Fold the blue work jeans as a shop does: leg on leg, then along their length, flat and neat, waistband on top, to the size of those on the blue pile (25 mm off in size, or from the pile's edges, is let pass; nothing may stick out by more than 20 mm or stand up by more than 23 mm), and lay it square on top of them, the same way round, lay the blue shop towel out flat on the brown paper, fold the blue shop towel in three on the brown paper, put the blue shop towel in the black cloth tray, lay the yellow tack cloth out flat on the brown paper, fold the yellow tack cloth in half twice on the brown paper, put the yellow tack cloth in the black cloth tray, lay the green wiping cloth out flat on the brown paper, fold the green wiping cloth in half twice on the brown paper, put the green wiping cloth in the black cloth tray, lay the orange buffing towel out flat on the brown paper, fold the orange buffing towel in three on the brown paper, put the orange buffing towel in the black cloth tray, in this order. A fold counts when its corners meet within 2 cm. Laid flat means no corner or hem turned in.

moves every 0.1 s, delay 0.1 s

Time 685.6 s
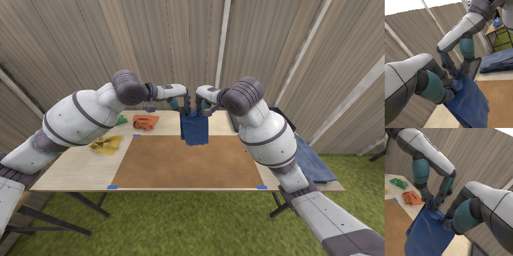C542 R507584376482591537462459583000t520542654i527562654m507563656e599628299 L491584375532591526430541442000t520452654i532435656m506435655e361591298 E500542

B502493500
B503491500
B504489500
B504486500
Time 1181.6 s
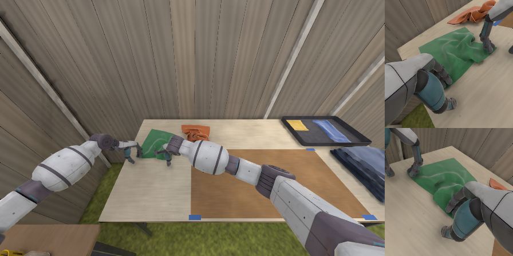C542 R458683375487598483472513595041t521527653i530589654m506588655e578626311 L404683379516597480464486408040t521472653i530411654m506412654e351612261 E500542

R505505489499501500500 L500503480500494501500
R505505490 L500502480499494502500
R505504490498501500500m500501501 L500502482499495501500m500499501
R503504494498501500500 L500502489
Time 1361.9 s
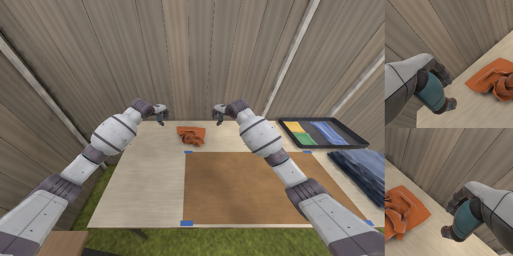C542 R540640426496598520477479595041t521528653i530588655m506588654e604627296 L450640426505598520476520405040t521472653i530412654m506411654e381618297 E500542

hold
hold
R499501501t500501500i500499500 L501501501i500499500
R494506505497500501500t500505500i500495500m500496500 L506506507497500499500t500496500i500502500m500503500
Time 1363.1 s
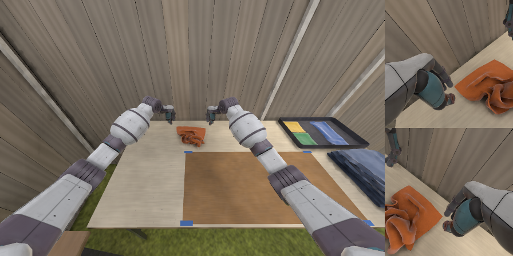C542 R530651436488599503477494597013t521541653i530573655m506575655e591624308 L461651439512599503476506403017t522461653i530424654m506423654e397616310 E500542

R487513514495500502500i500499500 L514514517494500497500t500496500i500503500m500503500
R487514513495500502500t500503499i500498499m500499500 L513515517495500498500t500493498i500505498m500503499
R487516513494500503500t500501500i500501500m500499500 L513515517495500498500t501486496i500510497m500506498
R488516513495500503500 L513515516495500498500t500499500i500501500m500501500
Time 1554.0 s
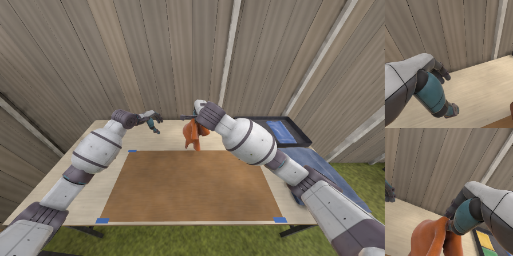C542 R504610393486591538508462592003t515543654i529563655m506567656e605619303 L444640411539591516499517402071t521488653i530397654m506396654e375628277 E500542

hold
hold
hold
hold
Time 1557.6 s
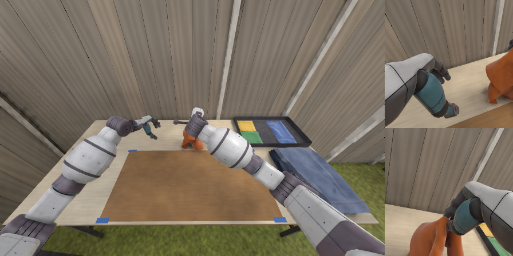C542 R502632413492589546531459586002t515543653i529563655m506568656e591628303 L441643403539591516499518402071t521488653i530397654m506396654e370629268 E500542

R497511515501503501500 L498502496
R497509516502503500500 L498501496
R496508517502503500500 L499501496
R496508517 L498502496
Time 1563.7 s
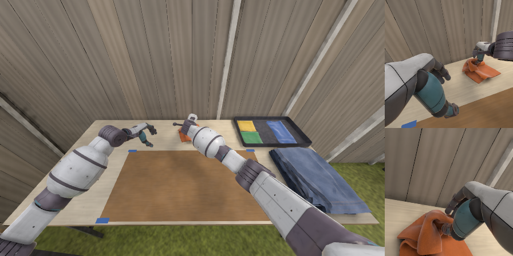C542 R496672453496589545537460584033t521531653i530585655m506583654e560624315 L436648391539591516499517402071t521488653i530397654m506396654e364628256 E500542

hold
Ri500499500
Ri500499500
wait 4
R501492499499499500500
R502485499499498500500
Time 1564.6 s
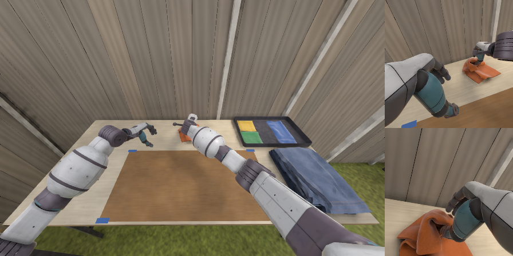C542 R496672453496589545537460584041t521527653i530588655m506589654e560624315 L436648391539591516499517402071t521488653i530397654m506396654e364628256 E500542

R503481499499497500500e514493504
R503482498498497500500
R503482498498497500500
R502484498498497500500
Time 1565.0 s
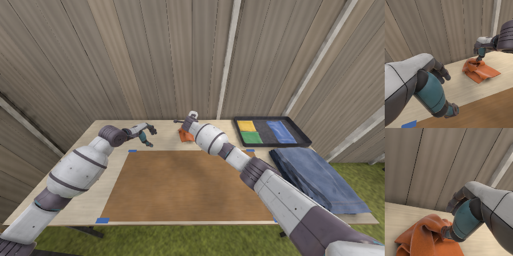C542 R497664453494590543534461586041t521527653i530588655m506589654e565622317 L436648392539591516499518402071t521488653i530397654m506396654e364628256 E500542

R500490499
R500496500
R500500500
hold
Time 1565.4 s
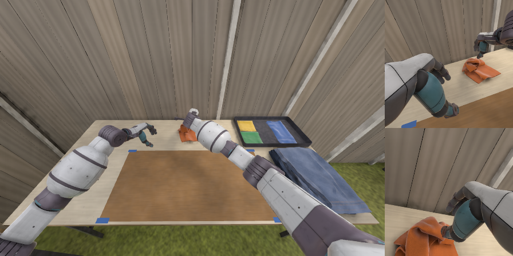C542 R497660452493591542532462587041t521527653i530588655m506589654e568621317 L436648391539591516499517402071t521488653i530397654m506396654e364628256 E500542

hold
hold
R501500501
hold
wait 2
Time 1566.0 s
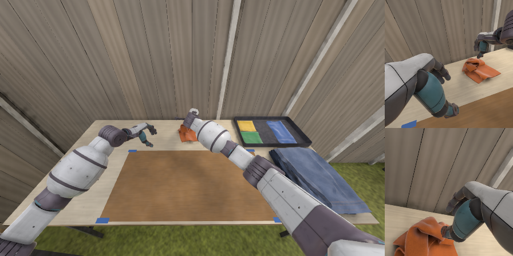C542 R497660452493591542532462587041t521527653i530588655m506589654e568621317 L436648391539591516499517402071t521488653i530397654m506396654e364628256 E500542

R507498493497497500500t500502500i500496500m500497500 L509504507499501501500t500494500i500504500m500503500
R513496486495493501500t500506500i500493500m500493500 L517508514497502503500t500491500i500507500m500507500
R517495484495492502500t500509500i500490500m500490500 L522509517496503504500t500488500i500510500m500510500
R518495484495492502500t500510500i500489500m500489500 L522509517496503504500t500489500i500511500m500511500
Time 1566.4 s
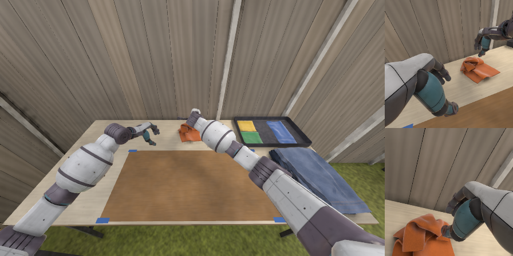C542 R501659448490592537526466590033t522531653i530584655m506584654e574621316 L441650395537592512497515401060t521482653i530401654m506401654e367629261 E500542

R516495484494492501500t500510500i500495500m500494500 L520510516497503503500t500490500i500512500m500511500
R515494484494492501500i500494500m500495500e531491496 L519510516497503503500t500491500i500511500m500511500
R514494484494491502500t500502500i500497500m500496500 L519509516497503503500t500491500i500511500m500511500
R515495484494491502500i500499500m499500500 L520508516497502504500t500490500i500511500m500511500
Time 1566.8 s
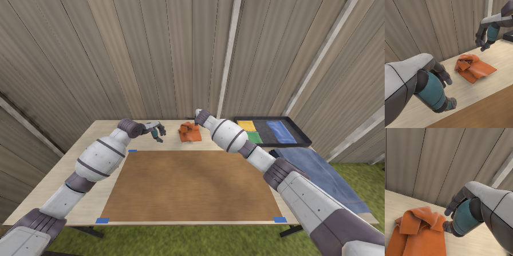C542 R507656441485595529516474595014t522541653i530575655m506576655e587619313 L450655402533594505491509401035t521470653i530415654m506415654e375631273 E500542

R513500485493491501500t500503499i500497499m500499499 L522510514497502504500t500490500i500510500m500511500
R508504486492491501500t500500501i500499500m500499500 L523509513497503503500t500491500i500505500m500505500
R504507487492491500500t500499500i500499500m500499500 L522509512497503503500t500496500i500503500m500504500
R502509488492491500500t500503499i500497499m500498500 L523508512498502503500t500500499m500501500
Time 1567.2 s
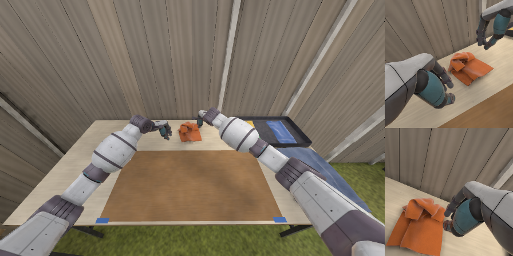C542 R511657434481597517503483599011t522542653i530572655m506574654e596616311 L459659408528596499487503401013t521459653i530426655m506425654e383631283 E500542

R501510488491491500500t500501500i500501500m500499500 L523508512498502503500t500496498i500505499m500503499
R501511488491490500500i500501500 L524508511497503503500t500499500i500501500m500501500
R502511488492490499500 L524507511497503503500t500495499i500502499m500501499
R502511488492491499500 L524509511497502504500t500494499i500503499m500501500
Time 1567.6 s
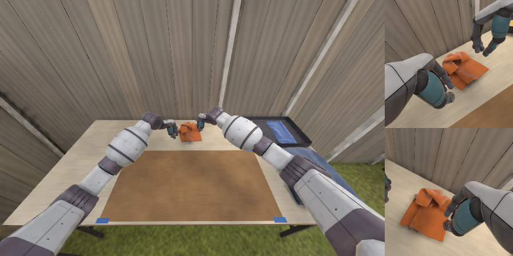C542 R512661428480598502489495599010t522543653i530573654m506573654e600613311 L469662413524597494482498402008t522457653i530429654m506427654e392631292 E500542

R501511488492491500500 L524509512497502504500t500501500i500499500m500499500
R501510489492491500500 L523507510498502503500t500503501
R501506493 L514504506i500497501
R500501498498498500500 L505501502500501500500
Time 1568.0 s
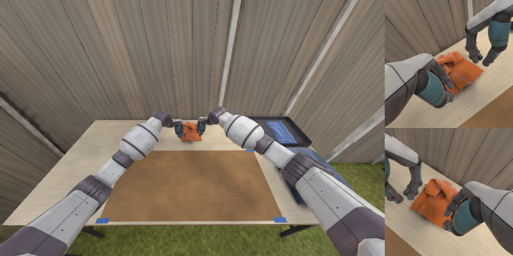C542 R512666422482598489476506597010t522542653i530573654m506573654e601611312 L479666417519598489480493402008t522456653i530428654m506427654e402629300 E500542

hold
L499500499500500500500
hold
hold
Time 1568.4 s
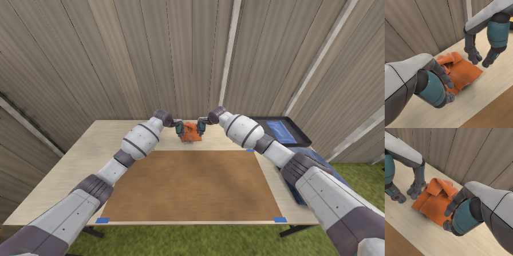C542 R513666422482598488475507597010t522542653i530573654m506573654e601611313 L479666417519598489479493402010t521457653i530427654m506427654e403629301 E500542

R501501500
R500501500 L500501501
R500501500
hold
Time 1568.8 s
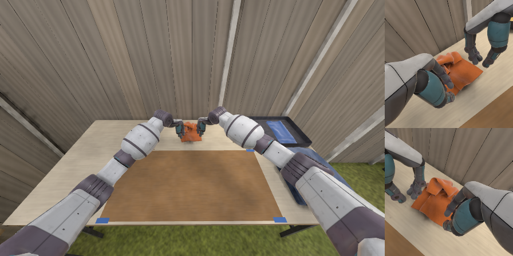C542 R512666422482598488476507597010t522542653i530573654m506573654e601611313 L479667417519598489479493402010t521457653i530427654m506427654e403629301 E500542

hold
R499503500 L501503501500507500500
R499507500 L501506501500515500500
R498509500e499500501 L501507501500518500500
R498508500 L501507502500517500500
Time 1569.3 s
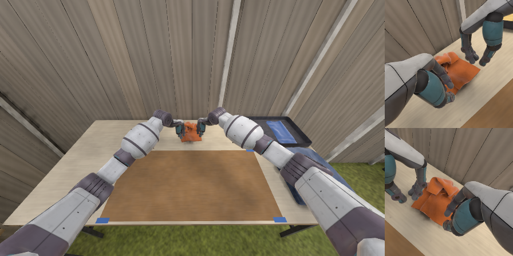C542 R512668422482598488476507597010t522542653i530573654m506573654e600611313 L479668417517598487469493405010t522457653i530427654m506427654e403628303 E500542

R498507500 L501507502500517499500
R498509500 L501508501500518499500
R498509500 L501507501500518500500
R498508500 L501507501500517500500
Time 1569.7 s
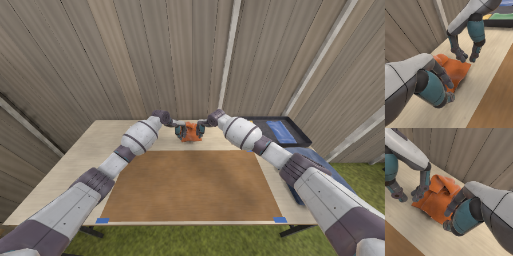C542 R511671422482598488476507597010t522542653i530573654m506573654e599612313 L480671418513598483444493417010t522457653i530427654m506427654e404624306 E500542

R498508500 L501508501499517500500
R498509500 L501509501499517500500
R498512501 L501511502500517500500
R498516500 L499515502500516500500
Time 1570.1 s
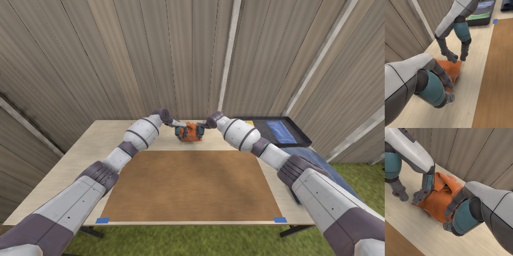C542 R511675422482598488476507597010t522542653i530573654m506573654e598613312 L480675418508598480425493435010t522457653i530427654m506427654e408621312 E500542

R499517500 L499518502500511500500
R500516500 L500516502500506500500
R500509500 L500510500
L500503499500501500500
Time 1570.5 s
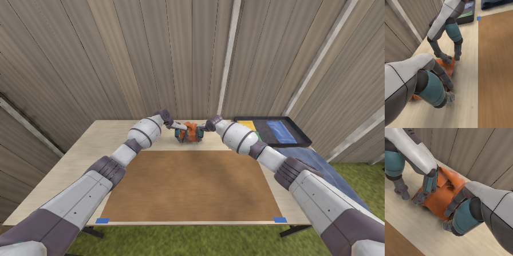C542 R510682422482598488475507597010t522542653i530573654m506573654e596616311 L480682419505598479414493449010t522457653i530427654m506427654e414619315 E500542

Rm500501501 Lm500500501
Rm500502501
R500501500
hold
hold
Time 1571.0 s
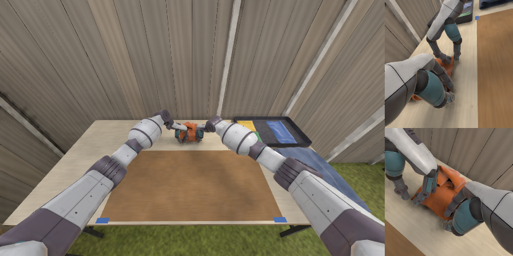C542 R510683422482598488476507597010t522542653i530573654m506572654e595616312 L480683419505598479414493450009t522457653i530427654m506428654e414619316 E500542

R504501499m500502501 L496500500500498500500
R508501497 L492500499500497500500m500499501
R510501496 L490501498500497500500
R511502496 L490501497499496500500
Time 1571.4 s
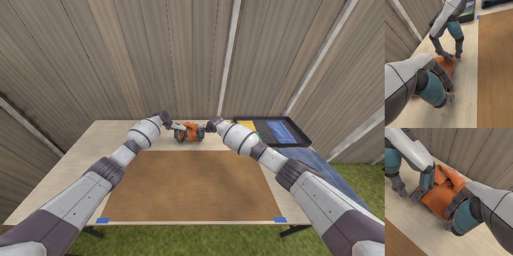C542 R512683421482598489475507597010t522542653i530573654m506573654e597616311 L478682418505598479415493447010t522457653i530427654m506427655e413620315 E500542

R511502496 L489501497499496500500
R510501496 L489501497500495500500e486502493
R510502495 L490501496500493501500m500499500
R510502494m499502501 L490501496500491501500
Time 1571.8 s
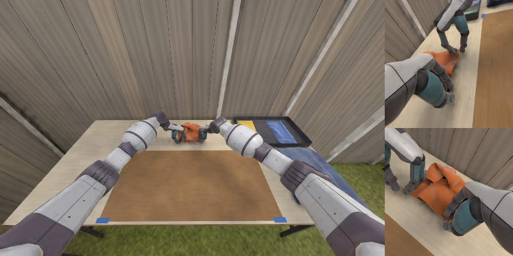C542 R516683420482598489475507597011t522542653i530573654m506573654e600616309 L474682417507598479419493442010t522457653i530427654m506427655e408621312 E500542

R509502493 L491501495500491500500
R508502492 L492501495500491500500
R508502492m500501501 L494501495500491500500
R506502492 L496501494500490500500
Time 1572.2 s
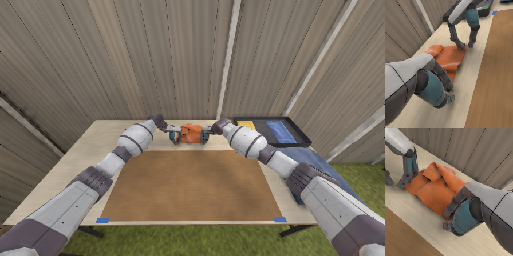C542 R520683417482598489475506597011t522542653i530573654m505574655e604616306 L470682415509598481428493431010t522457653i530427654m506426655e402623306 E500542

R504502491m500500501e508498496 L498501493499489500500
R502502490 L500501492499489500500m500501500
R501502490 L502501491500490500500
R500503489m500499500 L502501491500490500500
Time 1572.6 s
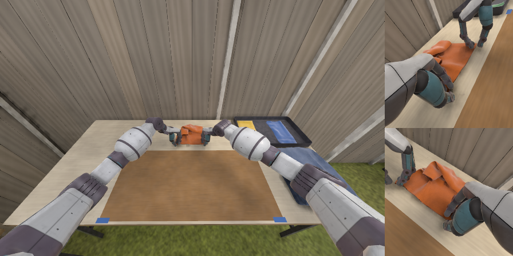C542 R521683413482598489476506597011t522542653i530573654m505574655e608616304 L470683412512598482440493421010t522457653i530427654m506427654e398626301 E500542

R500502489 L501501491500489500500
R501502490 L501500491500489500500
R501502490 L501501491500490500500
R501502489 L501500491500490500500m500499500
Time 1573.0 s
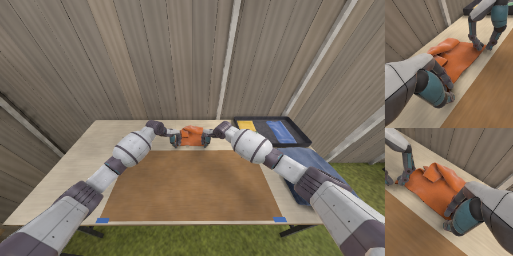C542 R521683409482598489476506597011t522542653i530573654m505573655e610617301 L470682408515598484453493412009t522457653i530427654m506427654e395630295 E500542

R500502489 L502501491500489500500
R500502489m501500500 L502501491500489500500
R501502489 L501501491500490500500
R501502490 L501500492500491500500
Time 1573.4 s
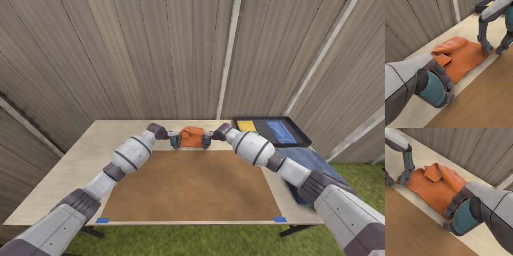C542 R521683404482598489476506597010t522542653i530573654m506573655e613618299 L471682404518598487468493406010t522457653i530427654m506427654e394634289 E500542

R501502494 L501500495500494500500
hold
Rm499501500 L500501500
hold
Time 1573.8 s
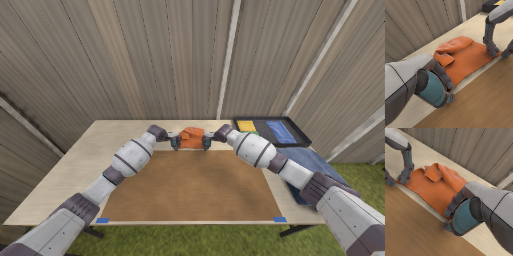C542 R521683402482598489476507597010t522542653i530573654m507573654e614618297 L471682402519598489475493403010t522457653i530427654m506426654e394636286 E500542

hold
R500501499
Rm500501501 Lm500501500 B497500500
B487500500
B474500500
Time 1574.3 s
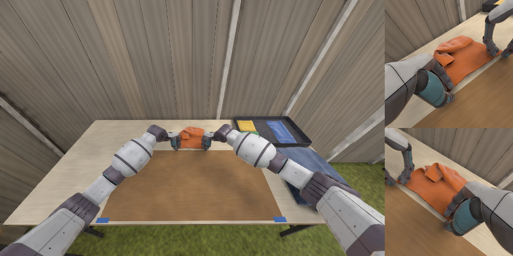C542 R521683402482598488476507597011t522542653i530573654m506573654e614618297 L471683402519598488474493404010t522457653i530427654m506427654e394636286 E500542

Lm500500501 B461500500
B450500500
B443500500
Lm500499501 B439501500
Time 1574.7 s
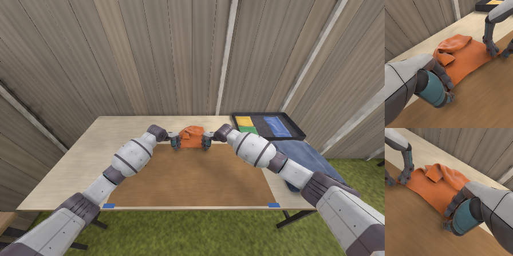C542 R521683402482598488475507597011t522542653i530573654m506573654e614618300 L471683402518598488474493404009t522457653i530427654m506427654e394636289 E500542

Rm500501501 B440501500
B443500500
B449500500
B458500500
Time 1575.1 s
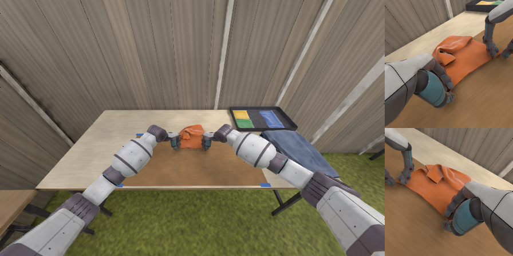C542 R521682402482598489476507597011t522542653i530573654m506574655e615618300 L471682402519598489474494404010t522457653i530427654m506427655e394636290 E500542

B471500500
Rm500499500 Lm500500499 B484500500
hold
hold
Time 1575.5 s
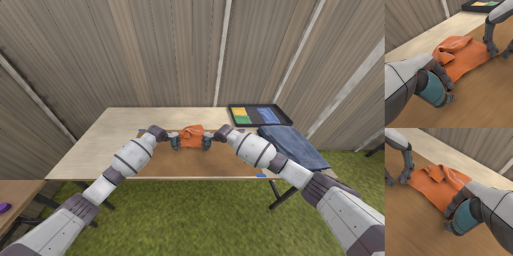C542 R521682403482598489476506597011t522542653i530573654m506574655e614618298 L471682403518598489475494403010t522457653i530427654m506427655e394636288 E500542

hold
hold
hold
Rm500503501
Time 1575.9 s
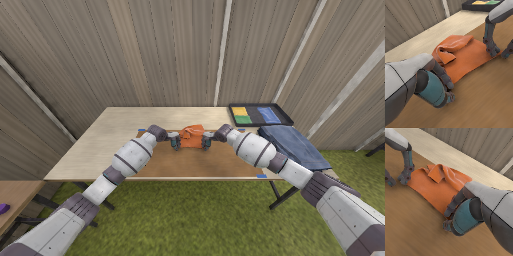C542 R521683402482598488476507597010t522542653i530573654m506571654e614618297 L471682402519598488474493404010t522457653i530427654m506427654e394636286 E500542

Rm500502501
hold
Rm500502501
hold
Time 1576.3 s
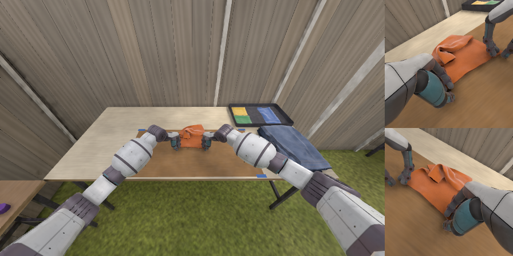C542 R521683402482598488476507597010t522542653i530573654m506572654e614618297 L471682402519598488474493404010t522457653i530427654m506427654e394636286 E500542

R500500500 L500498500
L500493500
Rm499502501 L501492503
L501495507
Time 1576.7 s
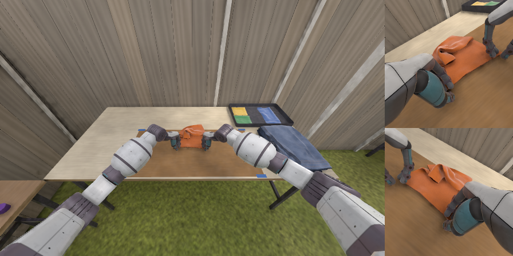C542 R521682402482598488476507597010t522542653i530573654m506573655e614618297 L471680402518598489474493404010t522457653i530427654m506427654e393636286 E500542

L501499510
Rm500502500 L501500511
L501502509
L500507505
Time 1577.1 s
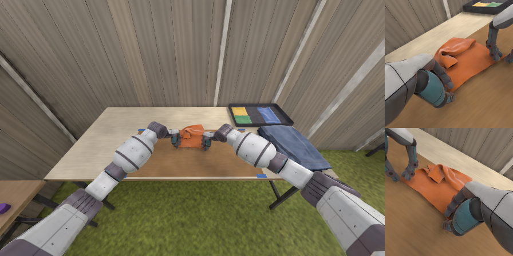C542 R521682402482598488476507597011t522542653i530573654m505573654e614618297 L472680406518598488474493404010t522457653i530427654m506427654e395634289 E500542

L500508501
hold
L500501500
hold
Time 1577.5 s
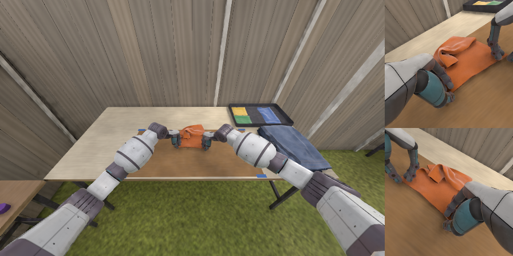C542 R521682402482598488476507597011t522542653i530573654m505574654e614618297 L472682407519598488474493404010t522457653i530427654m506427654e396635290 E500542

Rm501501501
R500501496 L500501496
R500500489 L501500488
R500501483m500500501 L501500482
R500501480 L501500480500499500500
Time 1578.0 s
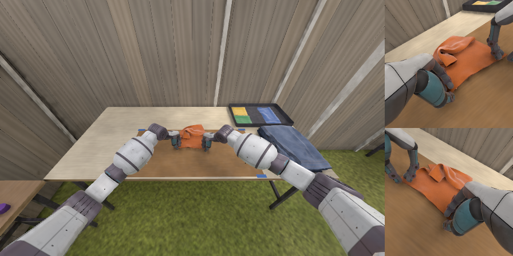C542 R521682399482598488476507597011t522542653i530573654m506575655e615618295 L472682404519598488475493404010t522457653i530427654m506427654e395635288 E500542

R501501481 L500500481
R500501481m499499500 L500501481
R499501481 L500501482
R500501481 L501501481499499500500
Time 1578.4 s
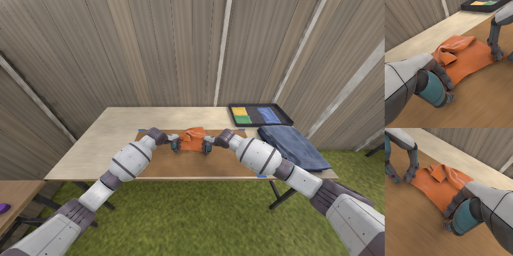C542 R521682391482598489476506597011t522542653i530573654m506574655e619619291 L472682395519598489476494403010t522457653i530427654m506427654e392637282 E500542

R501501481m500499499 L500499481
R500501480 L500500481
R500501480 L500500481
R501501481e509498491 L501500481
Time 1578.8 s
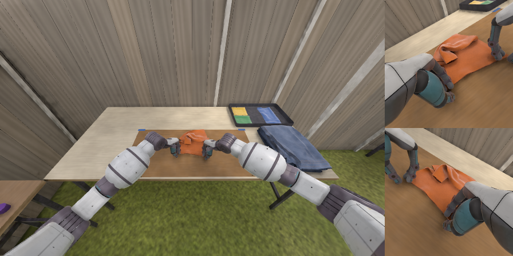C542 R521682382482598489476507597011t522542653i530573654m505573654e623620286 L472682387519598489476493403010t522457653i530427654m506427654e388639276 E500542

R500500482 L500500481
R500500482 L500501481500499500500
R500501481 L500501480
R500500481 L501500480
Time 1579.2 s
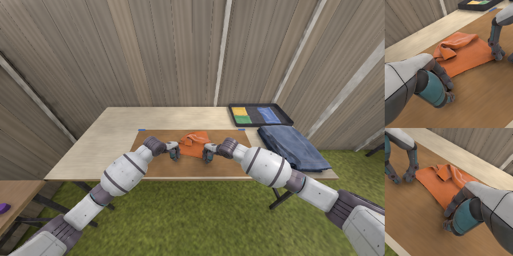C542 R521682374482598489476507597011t522542653i530573654m506573654e626620281 L472682378519598489477494403010t522457653i530427654m506427654e385640269 E500542

R500500481m501499500 L501500480499500500500
R500501481 L500501481
R500501482 L500501481
R501500482m500501500 L501501481500499500500e492499488
